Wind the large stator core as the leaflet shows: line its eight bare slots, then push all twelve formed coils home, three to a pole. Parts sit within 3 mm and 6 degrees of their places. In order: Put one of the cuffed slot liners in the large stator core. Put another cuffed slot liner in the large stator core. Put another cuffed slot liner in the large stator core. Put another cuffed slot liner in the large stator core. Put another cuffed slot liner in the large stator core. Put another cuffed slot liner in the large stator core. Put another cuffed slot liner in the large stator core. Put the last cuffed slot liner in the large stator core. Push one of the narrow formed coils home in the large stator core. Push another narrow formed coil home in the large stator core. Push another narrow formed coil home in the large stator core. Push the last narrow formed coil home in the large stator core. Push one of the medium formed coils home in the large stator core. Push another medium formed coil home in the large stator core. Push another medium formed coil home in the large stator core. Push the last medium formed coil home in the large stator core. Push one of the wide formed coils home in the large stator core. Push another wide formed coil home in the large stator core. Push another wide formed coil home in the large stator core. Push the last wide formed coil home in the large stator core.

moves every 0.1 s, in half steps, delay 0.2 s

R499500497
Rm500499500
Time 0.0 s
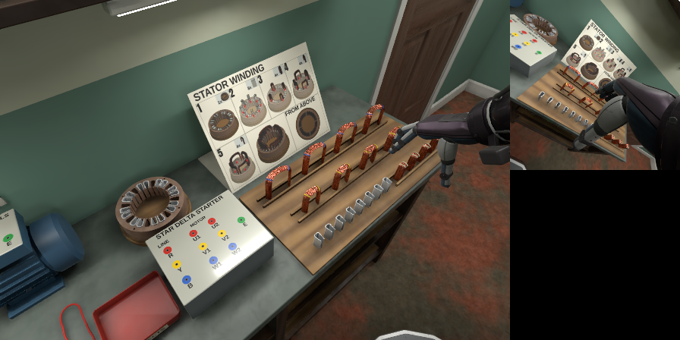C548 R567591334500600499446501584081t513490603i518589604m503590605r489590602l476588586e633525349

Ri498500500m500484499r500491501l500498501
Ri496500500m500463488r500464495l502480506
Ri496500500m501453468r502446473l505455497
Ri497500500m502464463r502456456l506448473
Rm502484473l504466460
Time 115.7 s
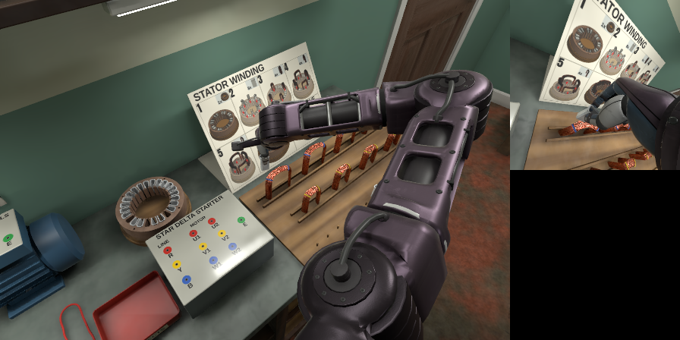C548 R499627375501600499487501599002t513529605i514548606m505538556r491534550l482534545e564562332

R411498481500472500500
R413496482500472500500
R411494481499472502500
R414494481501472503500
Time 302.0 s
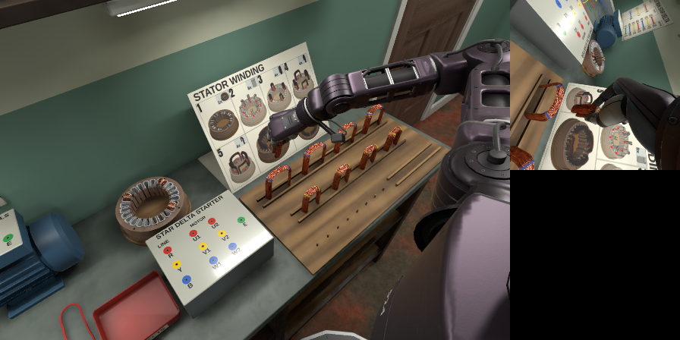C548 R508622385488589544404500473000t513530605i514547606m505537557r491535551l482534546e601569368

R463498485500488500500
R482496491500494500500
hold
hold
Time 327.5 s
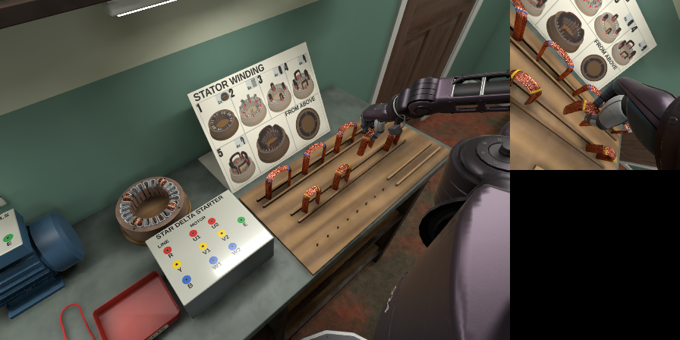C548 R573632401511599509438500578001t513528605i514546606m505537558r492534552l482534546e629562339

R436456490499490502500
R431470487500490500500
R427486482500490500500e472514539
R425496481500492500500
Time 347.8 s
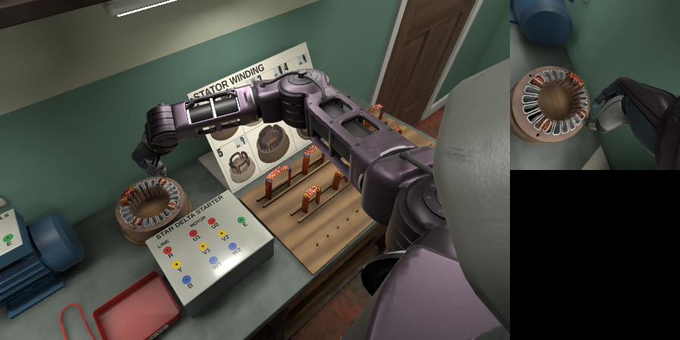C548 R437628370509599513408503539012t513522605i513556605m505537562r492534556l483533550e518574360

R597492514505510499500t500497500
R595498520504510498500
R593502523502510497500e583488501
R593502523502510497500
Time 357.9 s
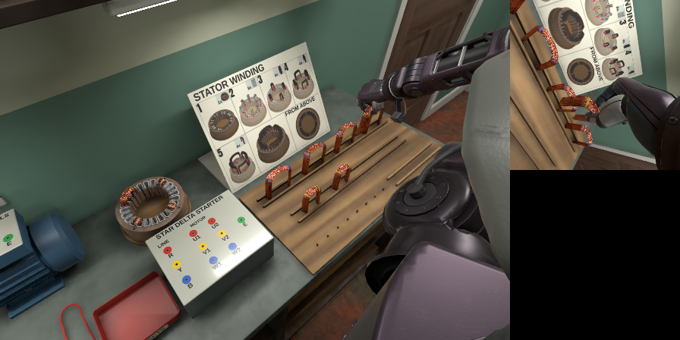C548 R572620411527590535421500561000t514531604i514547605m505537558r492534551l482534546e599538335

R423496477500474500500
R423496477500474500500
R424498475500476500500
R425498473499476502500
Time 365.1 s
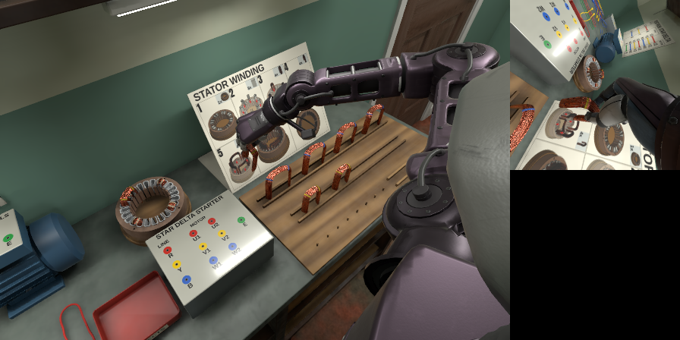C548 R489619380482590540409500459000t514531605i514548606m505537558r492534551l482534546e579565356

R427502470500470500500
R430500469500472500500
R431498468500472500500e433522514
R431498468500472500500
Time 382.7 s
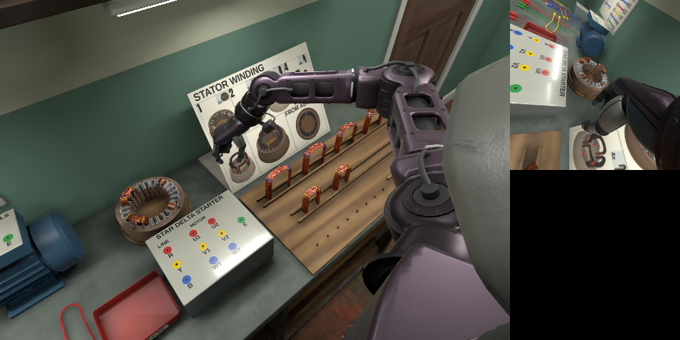C548 R479627377500600491400499492019t513517604i513561605m505537563r492534556l482533550e563575362

R575500508489534503500
R579500505491534504500
R577500504489534503500
R576502506489534503500
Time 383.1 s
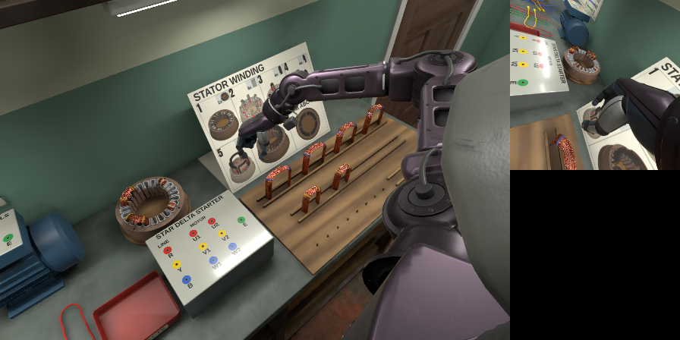C548 R495627380496598482402500519019t513517604i513561605m505537563r492534556l482533550e576568358

R578504507489532503500
R578502507491532504500
R578502507491534504500e546476462
R579502505488534504500
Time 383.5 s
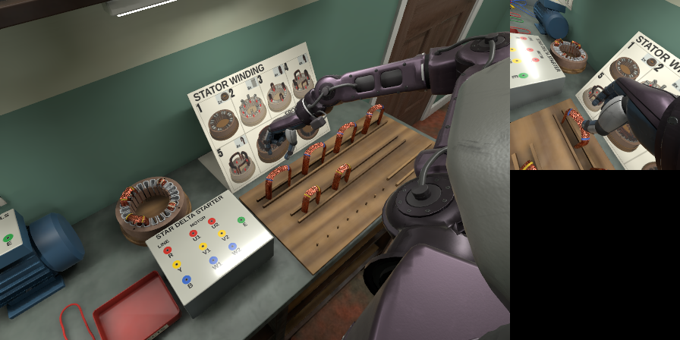C548 R512628381489596476409500542019t513517604i513561605m505537563r492534556l482533550e587558351

R580504506488532504500e540480461
R586512505491528504500
R590520503493524503500
R591526501494522506500
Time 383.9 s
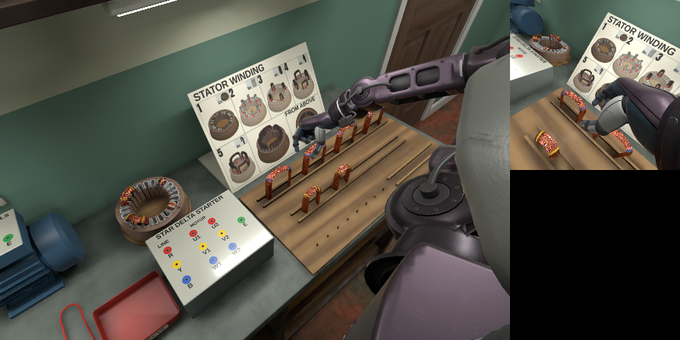C548 R529629382479594472422501563019t513517604i513561605m505537563r492534556l482533550e597553343

R590528503494522506500
R581528502495520504500
R567526501495518504500e528532465
R539530500
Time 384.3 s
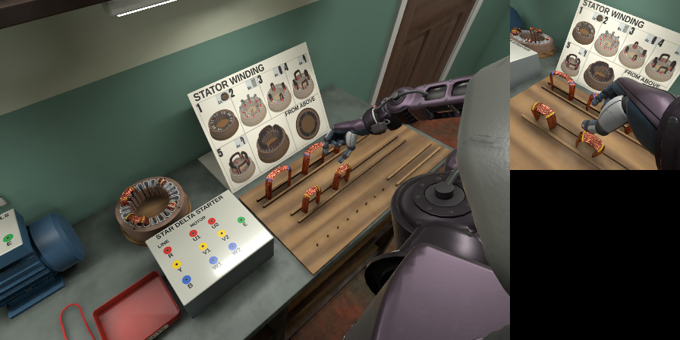C548 R549634383470591472434501575019t513517604i513561605m505537563r492534556l482533550e606556333

R513532501
R499524502
hold
hold
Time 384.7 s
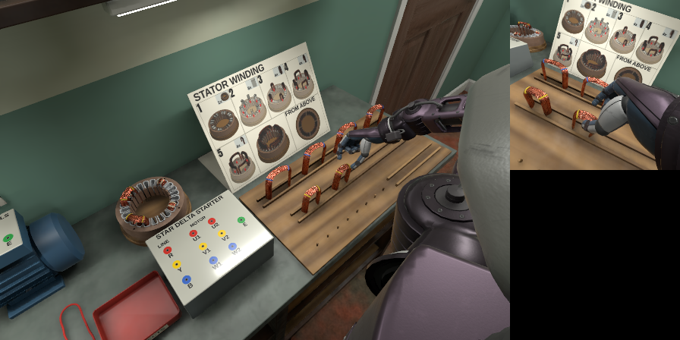C548 R556641383467590473438501579019t513517604i513561605m505537563r492534556l482533550e609562329

hold
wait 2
R496500500
R494500499
hold
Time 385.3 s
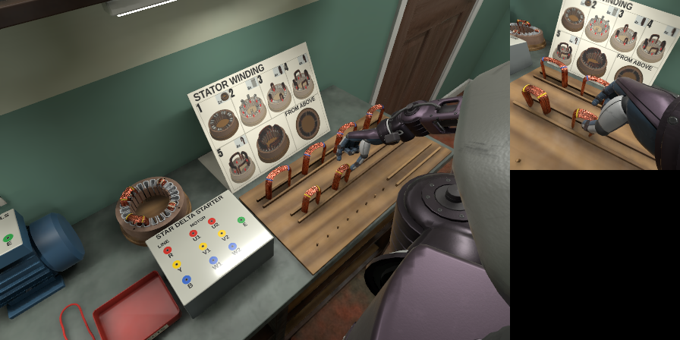C548 R556641383467590473438501579019t513517604i513561605m505537563r492534556l482533550e609563329

hold
hold
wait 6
R494504499503502495500
R490510497508504491500
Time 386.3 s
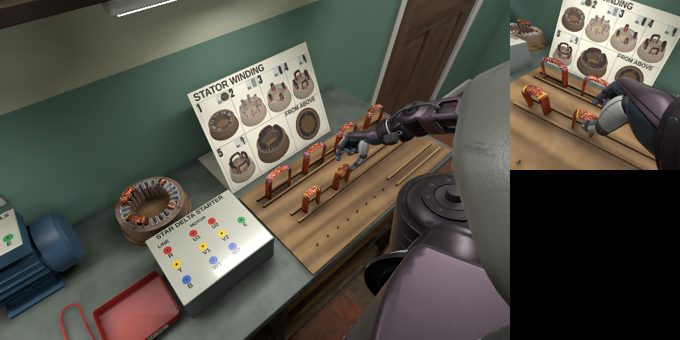C548 R556641383467590473438501579019t513517604i513561605m505537563r492534556l482533550e609563330

R491516495
R493520496
R497522498501500498500
R498522499
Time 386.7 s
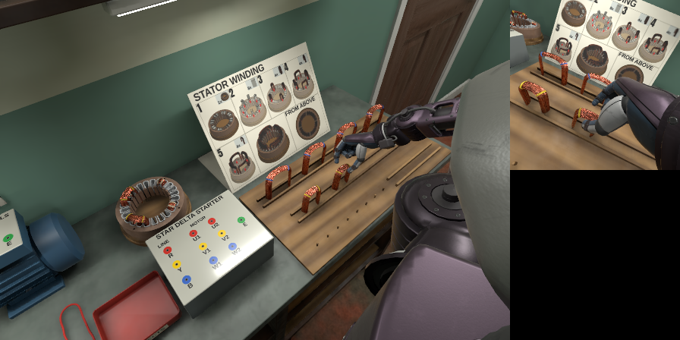C548 R555644383470593476440501580019t513517604i513561605m505537563r492534556l482533550e608561331

R498516499
R497510498
hold
R498502499
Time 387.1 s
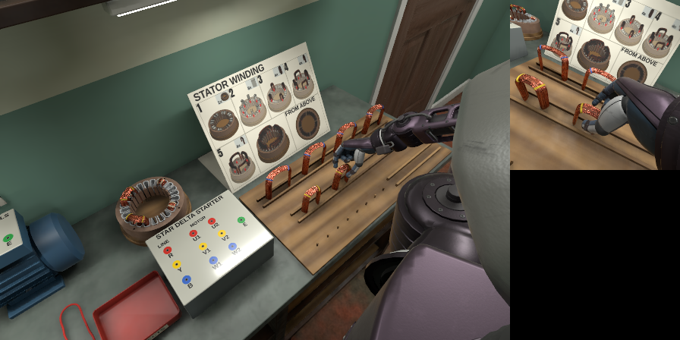C548 R554648383471593477440501580019t513517604i513561605m505537563r492534556l482533550e608564332

R498500499t500505500i500496500
hold
Rt500505500i500496500
Rt500504500i500496500
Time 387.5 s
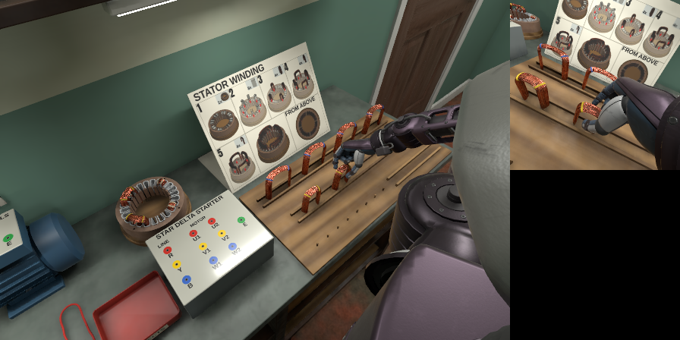C548 R554648383471593477440501580016t513519604i513560605m505537563r492534556l482533550e608565332

Rt500504500i500496500
Rt500504500i500496500
Rt500504500i500495500
Rt500504500i500495500
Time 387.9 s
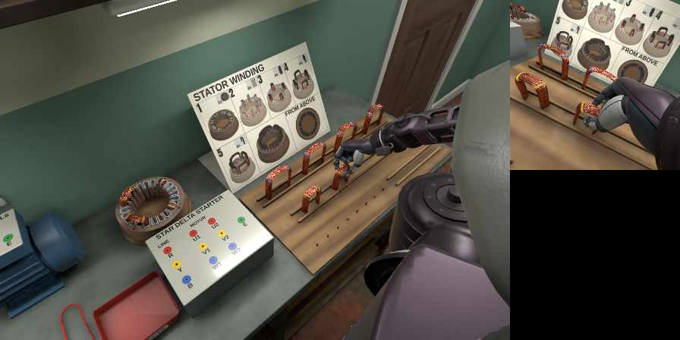C548 R554648383471593477440501580009t513525604i513555605m505537563r492534556l482533550e608565332

Rt500504500i500495500
Rt500504500i501495500
Rt500504500i501495500
Rt500502499i500498499
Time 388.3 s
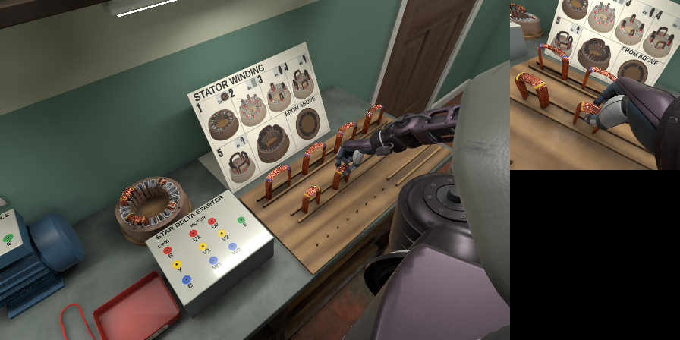C548 R555648383471593477440501580002t513529605i513550606m505537563r492534556l482533550e608565332

Rt500504498i500496498m500500498r500500498l500500499
Rm500500497l500500498
Rt501506499i501495499r500500497
Rm500500497l500500498
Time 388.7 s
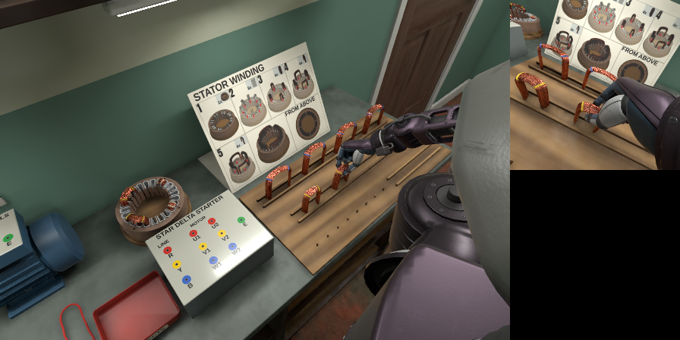C548 R555648383471593477440501580000t513530604i513548605m505537562r492534555l482533549e608565332

hold
Rm500500498r500501498l500501498
hold
hold
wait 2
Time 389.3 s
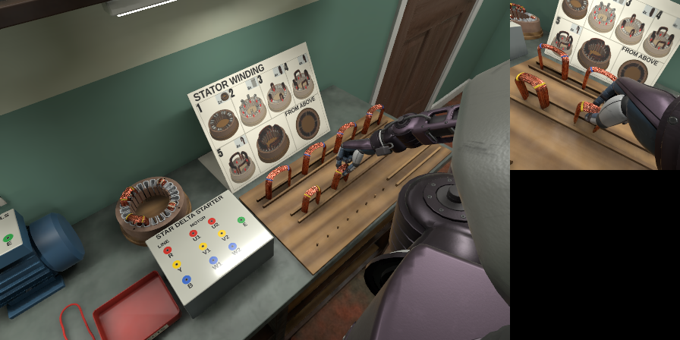C548 R554648383471593477440501580000t513530605i514548606m505537558r492535551l482534546e608565332

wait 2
R497482498
R497464498
R494446499
R487432502e501458491
R472430504500502500500
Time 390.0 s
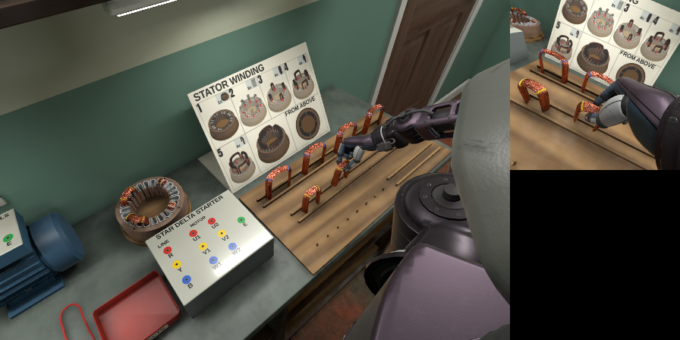C548 R554644383471593477440501580000t513530605i514548606m505537558r492535551l482534546e608562331

R459436506500504500500
R450440505499504502500
R446442505499504502500
R439454501500506500500e457442528
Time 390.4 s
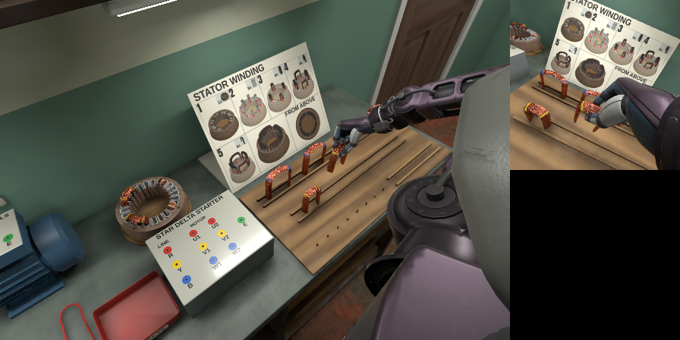C548 R548630384471593477441501581000t513530605i514548605m505537558r492535551l482534546e606551331

R434468498500506500500
R426486495500506500500
R425496492500506500500
R423498489500506500500
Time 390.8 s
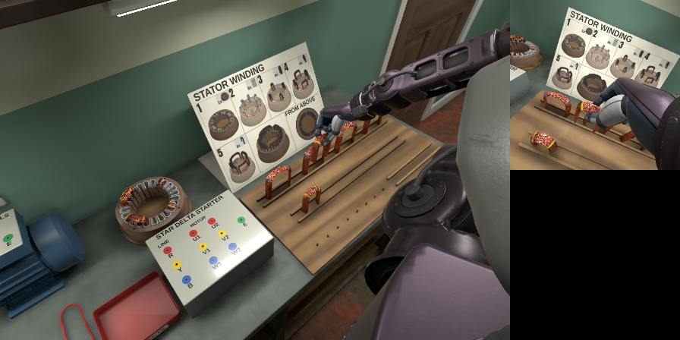C548 R537621384470593478444501583000t513530605i514547605m505537558r492535551l482534546e598539336

R424498487502508501500e440480534
R426498488502508501500
R428498492500506500500
R431496491499506502500
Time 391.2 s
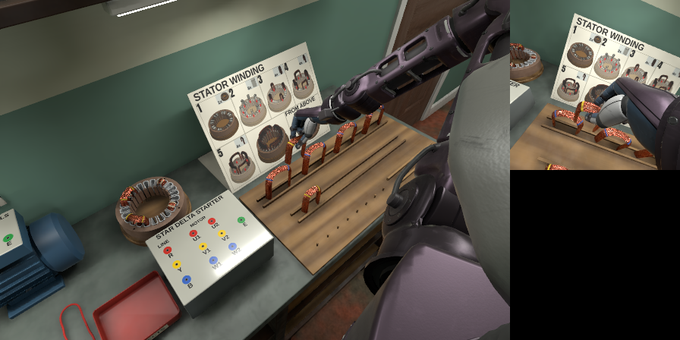C548 R519621382469593480449501586000t513530605i514547605m505537558r492535551l482534546e584532344

R435496491499506502500
R449496492
R464496494502504501500
R481496496
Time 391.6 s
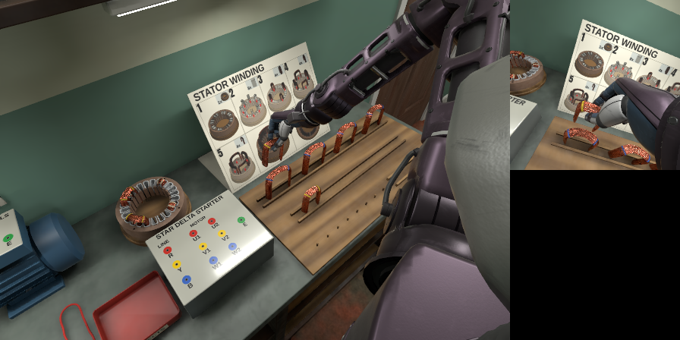C548 R505621380468593481452502588000t513531605i514547605m505537558r492535551l482534546e572530350

hold
R498498499
hold
hold
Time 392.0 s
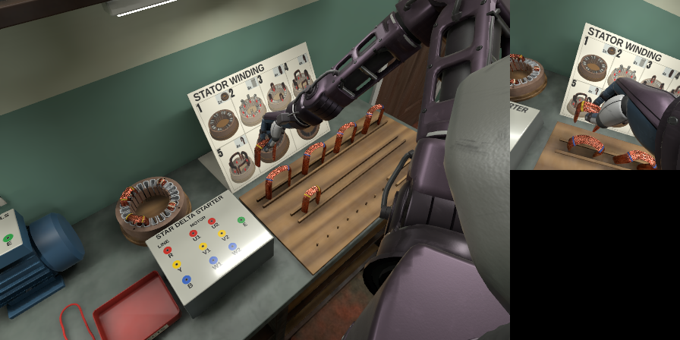C548 R502620380467593482454501589000t513531605i514547605m505537558r492535551l482534546e568530351

Re512510500
Rt502505499e521516501
Re522518502
Re522518502
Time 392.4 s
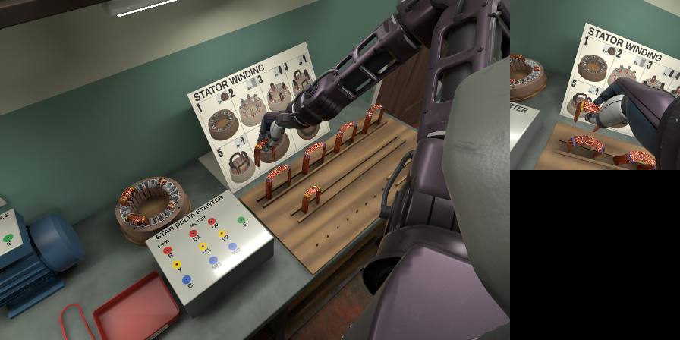C548 R502620380467593482454501589000t513531605i514547605m505537558r492535551l482534546e568530351

Re522522502
Re523524500
Re523524500
Re523526500
